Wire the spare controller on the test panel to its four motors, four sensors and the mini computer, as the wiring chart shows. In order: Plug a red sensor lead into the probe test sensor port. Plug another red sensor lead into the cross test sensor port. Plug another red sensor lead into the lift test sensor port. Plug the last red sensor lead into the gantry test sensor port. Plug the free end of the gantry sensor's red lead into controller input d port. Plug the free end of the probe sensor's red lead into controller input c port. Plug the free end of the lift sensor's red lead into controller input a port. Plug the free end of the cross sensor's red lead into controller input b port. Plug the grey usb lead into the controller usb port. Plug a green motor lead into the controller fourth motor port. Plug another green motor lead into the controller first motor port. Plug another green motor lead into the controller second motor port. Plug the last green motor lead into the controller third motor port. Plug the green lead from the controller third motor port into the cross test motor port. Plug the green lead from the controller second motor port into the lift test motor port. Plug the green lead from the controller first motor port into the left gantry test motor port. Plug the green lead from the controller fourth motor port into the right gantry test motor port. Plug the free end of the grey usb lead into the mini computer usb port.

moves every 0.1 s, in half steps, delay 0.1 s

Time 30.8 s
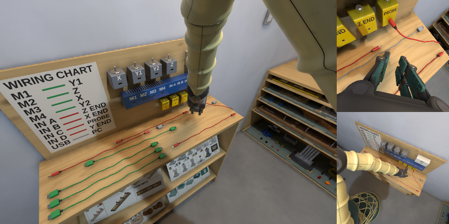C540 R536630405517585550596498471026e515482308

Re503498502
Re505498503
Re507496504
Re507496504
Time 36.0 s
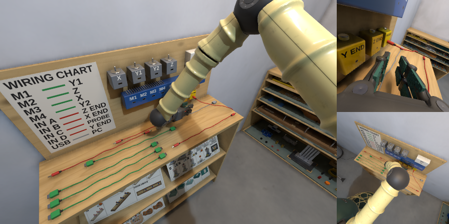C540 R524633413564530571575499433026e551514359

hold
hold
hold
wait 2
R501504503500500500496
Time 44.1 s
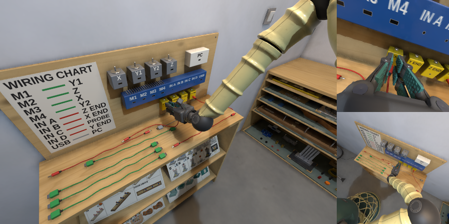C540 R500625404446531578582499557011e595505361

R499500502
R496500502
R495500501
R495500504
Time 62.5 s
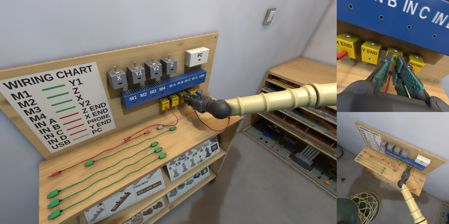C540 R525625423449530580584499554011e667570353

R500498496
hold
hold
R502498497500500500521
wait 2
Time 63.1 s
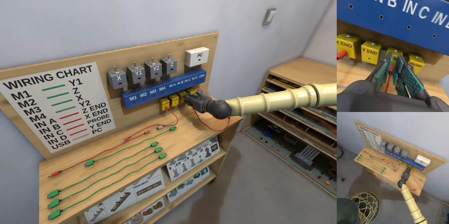C540 R526625423449530580584499554031e667570353

hold
R499498497
R502494492
R505490487
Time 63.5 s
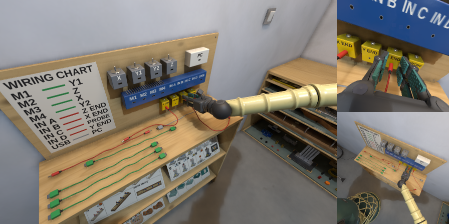C540 R526625422449530580584499554032e668570353

R508488486
R509486485
R508486482
R507488483
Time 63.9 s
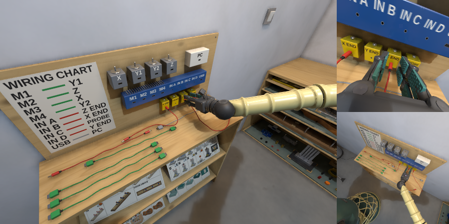C540 R528622418449530580584499554032e671569351

R506490490
R503494495
hold
R501498498
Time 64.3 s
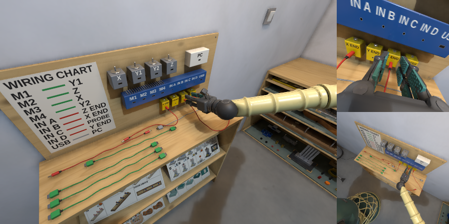C540 R529621418449530580584499554032e672569350

hold
hold
hold
R503484476495494497500
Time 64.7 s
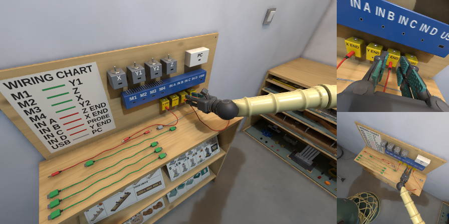C540 R529621417449530580584499554032e672569349

R506466450491488492500
R503454432488482488500
R494456424487476487500
R476468430487472490500
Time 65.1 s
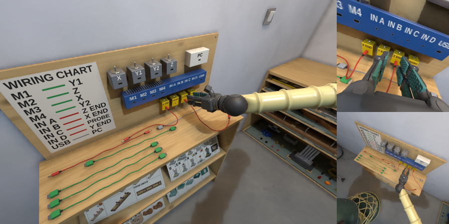C540 R530612404441541570576498565032e680566343

R460478439492470493500
R441484439495470492500
R430486433495468492500
R422488428497468493500
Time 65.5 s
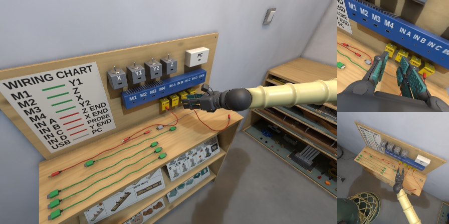C540 R516608388429548551557498582032e676562346

R418490423496468495500
R413492427496468495500
R411494431497468493500e429466546
R410498435496468495500e422466545
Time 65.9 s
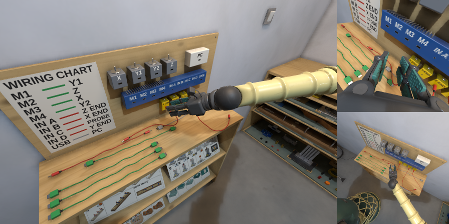C540 R499607375422551535539498592032e662555356

R415500440495470497500e423466540
R418500447497472501500
R418502447500474504500
R416506450500476507500
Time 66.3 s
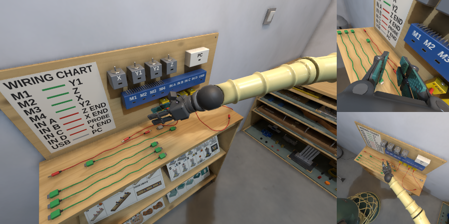C540 R480607363416552516519500598032e645549364

R414512453500476507500
R412512457499476506500
R410512456499474506500
R411516459500476507500
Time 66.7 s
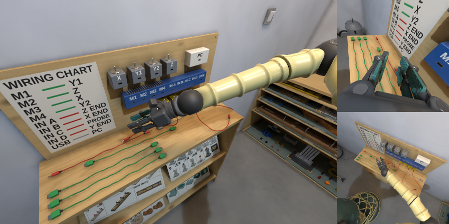C540 R458610352412547498498500600032e625547371

R410518460500476507500
R410522463499476509500
R409522465499476509500
R410524463500476507500
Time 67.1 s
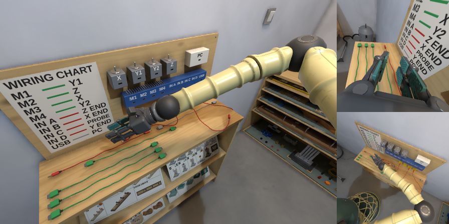C540 R439614344411542482480500598032e603546375

R410522463499476506500
R413522462499476506500
R416522464500478507500
R418526465500480507500
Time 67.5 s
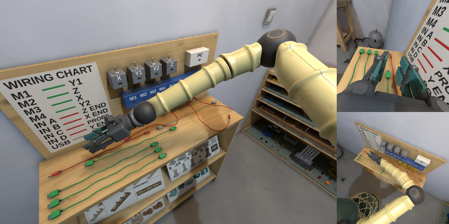C540 R422619337414538467464499593032e577542374

R421532469499484506500
R419538473497486505500
R418542474497488505500
R417544476496488507500
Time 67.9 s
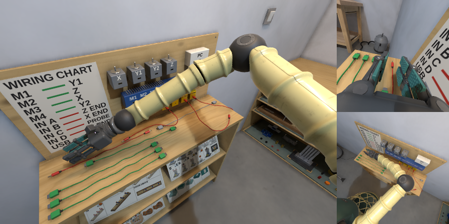C540 R403627331417534456453499588032e555547371

R422548479496488507500
R437540484499490506500
R456530488501494503500
R478514494
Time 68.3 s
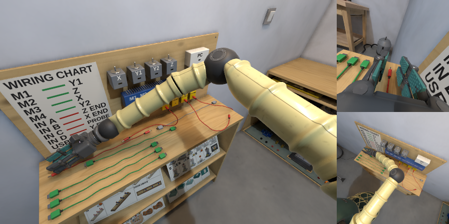C540 R389636327420531449446499584032e538555366

hold
hold
R502500501
hold
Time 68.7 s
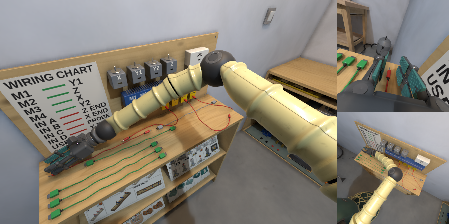C540 R389636327419531449446498584032e538556366

hold
hold
R501500503
hold
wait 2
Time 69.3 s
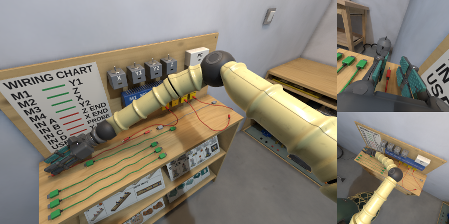C540 R389636328419531449446498584032e538556366

R498504499497498501494
R498510499
R498518499
R498520499
R498520499497498501500
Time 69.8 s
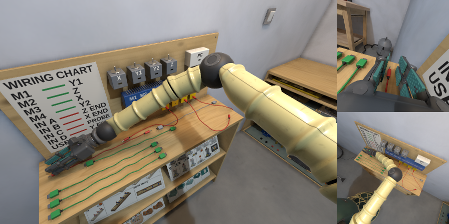C540 R388639327420530448446499584026e537559366

R498520499
R498516499500500500500
R499510497
R501504498
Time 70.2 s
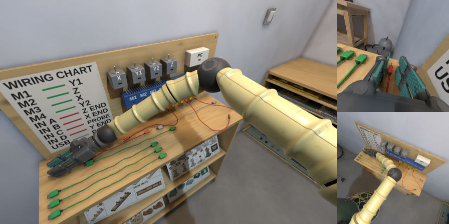C540 R388642327420529448445500584026e536562366

hold
hold
R500502500501500498500
R500502500502500497500
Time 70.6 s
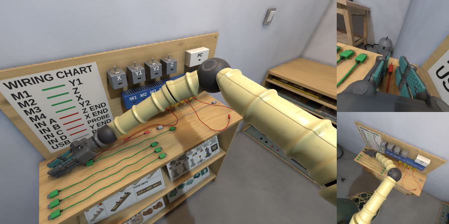C540 R388643327420530448445500584026e535561365

hold
hold
hold
R500500500500500500474
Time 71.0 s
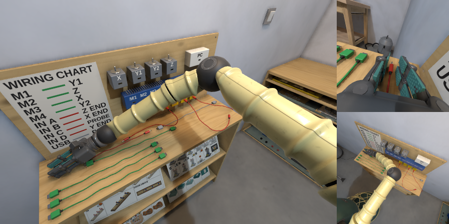C540 R388643327421531448445500584026e535560365

hold
hold
hold
hold
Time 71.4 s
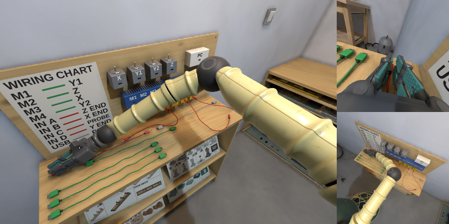C540 R388643327421531448445500584011e535560365

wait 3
R502478497502504501500
R502456497502508501500
R505438499503510499500
R510430499503510499500
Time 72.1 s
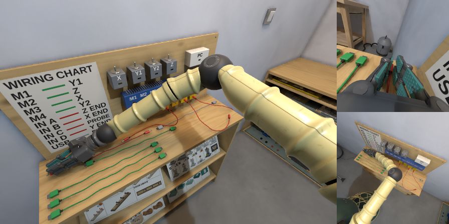C540 R389635327418532452450499586011e539556366

R515426498500512500500
R519424500498512503500
R526426504498510503500
R530428508498510503500
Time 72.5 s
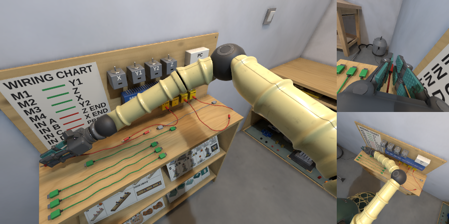C540 R393619327414531460457499590011e550550370

R534428509498512503500
R536428510498512503500
R538430511498512503500
R538432511499512502500
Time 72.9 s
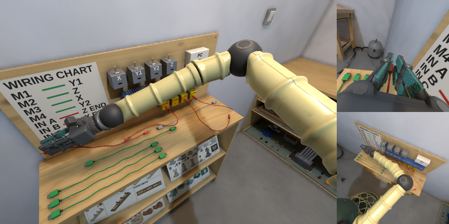C540 R401603329410528468466499594011e565550374

R540434512501512503500
R540434515500510504500
R541438517498508503500
R542440520499506502500
